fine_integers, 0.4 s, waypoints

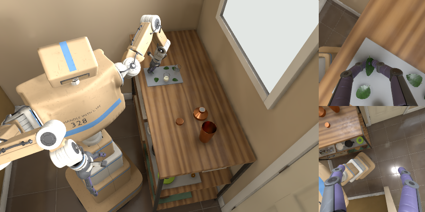R 385 -127 1271, 11 28 -95, 70 -71 -13, 126, tips 0 -74 146, 0 74 147. L -176 613 905, -29 -2 -96, -9 100 0, 2, tips 0 7 146, 0 -12 147. Base. Camera 748 -218 2182, -41 42 -81, 65 76 7
38547,-12734,127092,-26944,-10797,-3090,12610,0,-7438,14612,0,7363,14674,-17627,61287,90481,1328,-28387,149,227,0,723,14619,0,-1163,14683,0,0,0

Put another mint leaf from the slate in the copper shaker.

38579,-12725,127104,-26937,-10794,-3109,12610,0,-7436,14613,0,7360,14675,-16794,61104,91478,1213,-28392,152,0,0,218,14345,0,-263,14283,6,15,-7
